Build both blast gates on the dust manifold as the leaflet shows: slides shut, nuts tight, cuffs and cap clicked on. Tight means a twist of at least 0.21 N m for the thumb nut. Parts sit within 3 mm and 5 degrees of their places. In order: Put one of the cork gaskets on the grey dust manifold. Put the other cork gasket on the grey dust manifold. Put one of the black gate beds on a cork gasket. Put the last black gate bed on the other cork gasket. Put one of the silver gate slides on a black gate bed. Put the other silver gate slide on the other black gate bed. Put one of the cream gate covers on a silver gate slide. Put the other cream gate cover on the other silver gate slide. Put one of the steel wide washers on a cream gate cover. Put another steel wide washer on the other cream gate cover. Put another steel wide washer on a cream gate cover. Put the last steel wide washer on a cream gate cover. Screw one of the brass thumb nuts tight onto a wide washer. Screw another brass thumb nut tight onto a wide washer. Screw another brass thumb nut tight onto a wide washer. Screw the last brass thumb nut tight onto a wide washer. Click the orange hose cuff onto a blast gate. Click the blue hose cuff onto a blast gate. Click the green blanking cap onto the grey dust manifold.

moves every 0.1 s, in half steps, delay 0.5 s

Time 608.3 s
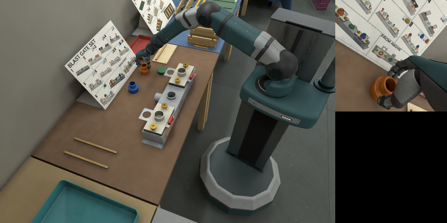C551 R455732526501600500419501558055t515512624i524582625m506582625e535624472

Rt500504500i500495500m500495500
Rt500504500i500495500m500495500
Rt500504500i500495500m500496500
Rt500504500i500495500m500496500
Rt500504500i500495500m500496500
Rt500504500i500495500m500496500
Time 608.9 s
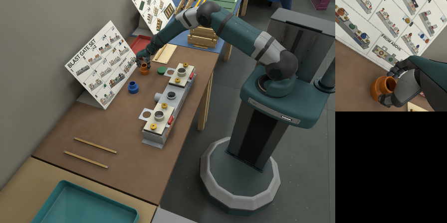C551 R455732526501600500419501558045t515517624i524576625m506577625e535624472

Rt500499500i500501500m500496500
R500500500t500505499i499498499m500499499
Rt501513498i499494499m500496499
Rt501516497i499493499m500495498
Rt501512498
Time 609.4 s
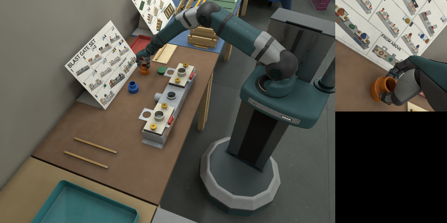C551 R455732526501600500419501558034t515521624i524570626m506571625e535624472

Rt501513497i499492498m500494498
hold
Rt501514497m500493498
R500498500
R500484500t501515497i499492498
R500464500
R502446494
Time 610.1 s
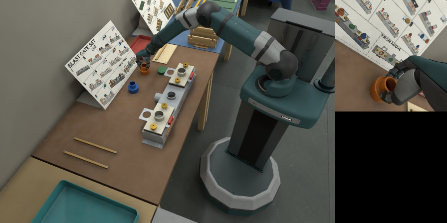C551 R455732526501600500419501558032t515523624i524569625m506570625e535624472

R503438487500498500500t501516496
R509446464500496500500i498492498m500493498
R516456438500492500500t501517496i498491498
R523466407500488500500m500492498
R529472387498486499500t502518496i499490498
R533474374498484499500
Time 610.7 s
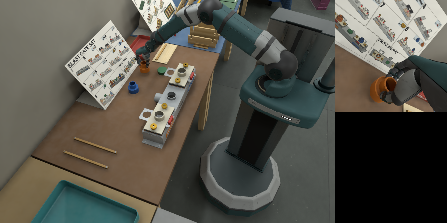C551 R455724525501600500419500558032t515522624i524569625m506570625e538616470

R532476371498482499500
R532478368498480499500
R532478368498480499500
R532476365498478499500
R531476367498478499500
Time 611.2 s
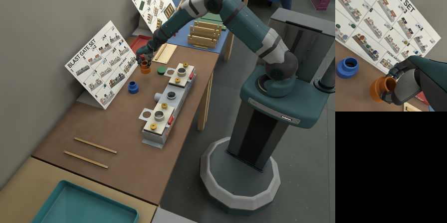C551 R460714504500600501414500550031t515523624i524569625m506570625e543599458

R531478367498476499500
R532478365498474499500
R533478364498474499500
R532478365498472499500
R528482372498474499500
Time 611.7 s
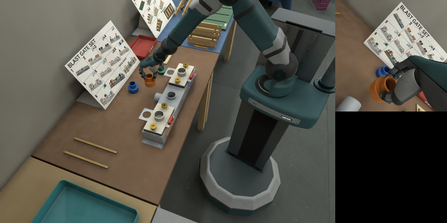C551 R469707470500600501406500534031t515523624i525569626m506570625e550585442

R525486383498474499500
R519496409498480499500
R512506439498488499500
R505508465498494499500
hold
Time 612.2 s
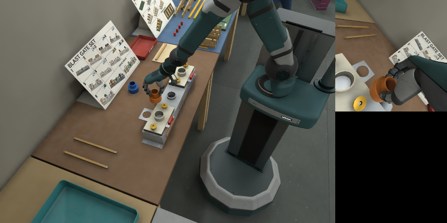C551 R477702437500600501401500511031t515523624i525569626m506570625e559578429

hold
R500500497
hold
hold
R497508503
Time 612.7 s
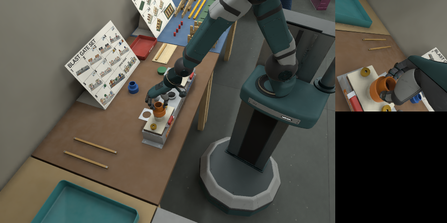C551 R481702420501600501400501499031t515523624i525569626m506570625e560577424

R496518505499502502500
R495524503
R497522503
R500524500
R502526501
R500526500
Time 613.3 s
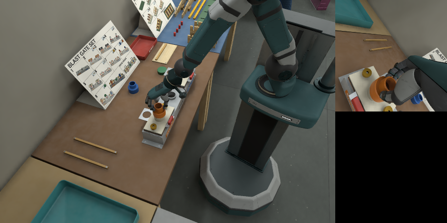C551 R481703420501600501400501499031t515523624i525569626m506570625e558578424

R500524500
R500514500
R500510500500500500500
hold
hold
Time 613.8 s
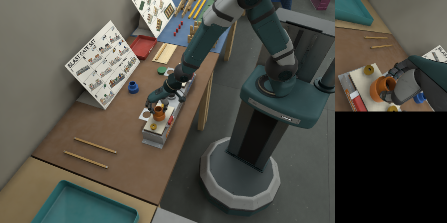C551 R480709421500600500400500500031t515523624i525569626m506570625e553581424

Rt500509498i499495499m500496499
R500508500t500499500i500499500m500499500
R500506500t500498500i500502500m500502500
R502502501t500497500i500505500m500505500
R502500501t500491500i500513500m500511500
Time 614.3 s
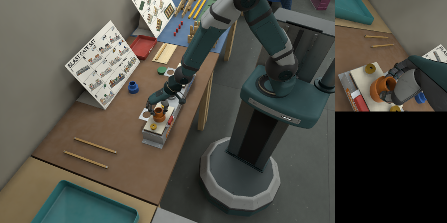C551 R480711421500600500400500500031t515522624i525568625m506569625e552582424

R502498501t500489500i500516500m500512500
R500496500t500493500i499510500m500508500
R500490503t500498500i499503500
R498478509500502500500
R498470522500506500500t500501500i500499500
R496480554500514500500i500499500
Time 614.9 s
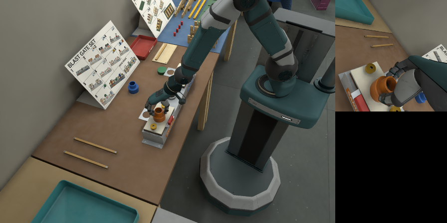C551 R480711421500600500400500500052t515513624i525580626m506579625e552582424

R492498587500520500500
R480516611500524500500
R470528621500526500500
R454532621501524498500
R440530616501520498500
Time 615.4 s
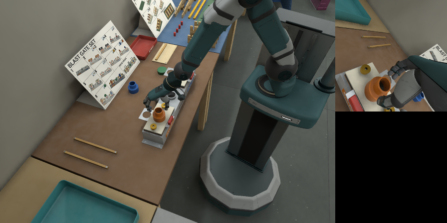C551 R480706424500600500400500503057t515511624i524583625m506583625e555580425

R426526610502516501500
R419524607502514501500
R413524602502512501500
R412524596502510501500
R418524585502510501500
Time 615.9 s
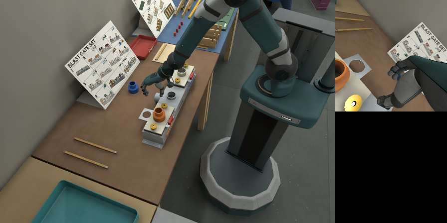C551 R472712452501600500403501524056t515511624i524583626m506583625e550584436

R431526573500508503500
R451528550
R472526531502502501500
R487516513
hold
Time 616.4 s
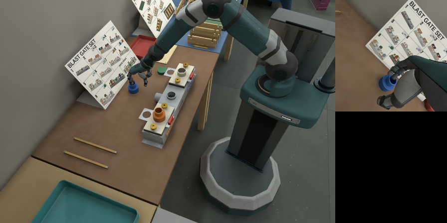C551 R449719480502600500407502536056t515511624i524583626m506583625e535604450

R500500500
hold
R499502502
R496516502
R495532503
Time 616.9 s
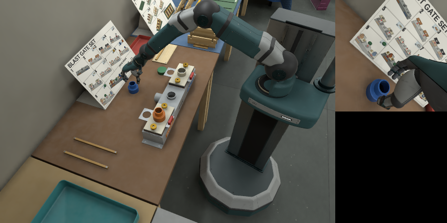C551 R441724488501600500408501538056t515511624i524583626m506583625e530613454

R496538502
R499534502
R500520500
hold
hold
Rt500505500i500495500m500495500
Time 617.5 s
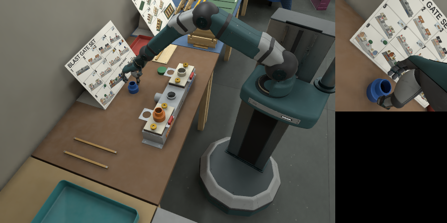C551 R441728488501600500408501538056t515511624i524583626m506583625e529617455

R500500500
Rt500505500i500495500m500495500
Rt500504500i500495500m500495500
Rt500504500i500495500m500495500
Rt500504500i500494500m500496500
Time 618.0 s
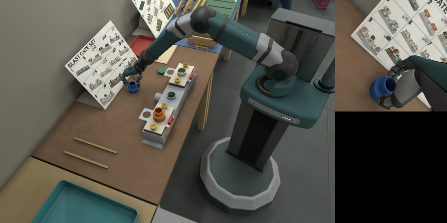C551 R440732488501600500408501538054t515512624i524581626m506581625e528619455

Rt500504500i500494500m500496500
Rt500504500i500494500m500496500
Rt500504500i500494500m500496500
Rt500499500i500499500m500495500
Rt500507499i499497499m500498500
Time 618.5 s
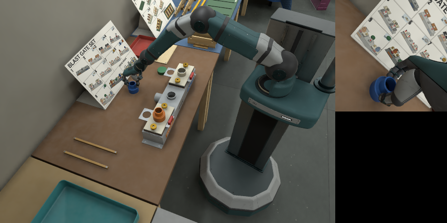C551 R440732488501600500408501538039t515519624i524573626m506573625e528619455

Rt501515497i499494498m500496498
Rt502521495i499491497m500494497
Rm500493497
Ri499489497m500491497
hold
hold
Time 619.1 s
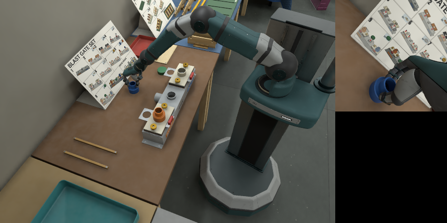C551 R440732488501600500408501538033t515521625i524568626m506569626e528619455

R500480500
R500458500
R501440498
R503436500
R514436502500502500500
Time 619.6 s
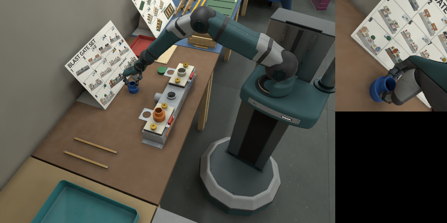C551 R440732488501600500408501538031t515523624i524568625m507569625e528619455

R531442503
R557446506500504500500
R585456511498508499500
R609466513498510499500
R625472513500512497500
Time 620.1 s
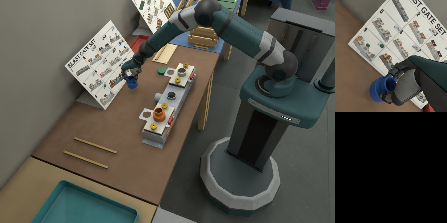C551 R442718488500600500408500539031t515523624i524568625m507569625e532610453

R632474514500512497500
R633476515500514497500
R632478516500516497500
R631480518500518497500
R624482517500518497500
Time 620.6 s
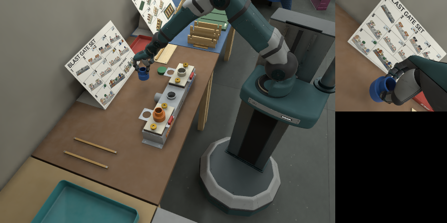C551 R465707490500600500411500545031t515523624i525568625m507569625e547591452

R608488514500516497500
R579500511500512497500
R552510509500508497500
R525510508
R509504505
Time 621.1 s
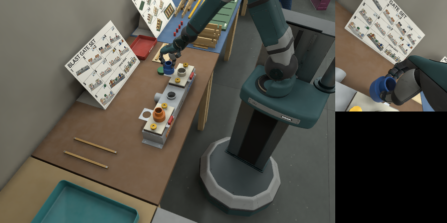C551 R498701493501600500418500558031t515523624i525567625m507569625e566578449

hold
hold
hold
hold
hold
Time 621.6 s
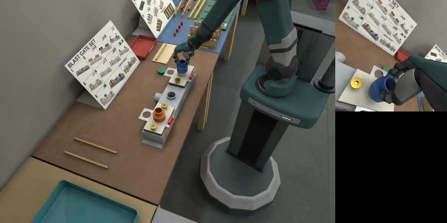C551 R510702494502600500422501563031t515523624i525567625m507569625e572575448

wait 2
R497508503502500501500
R493516505502498501500
R495522503
R497522503t503519495i498490498m499491497
R500524500
R501526498
R500526500
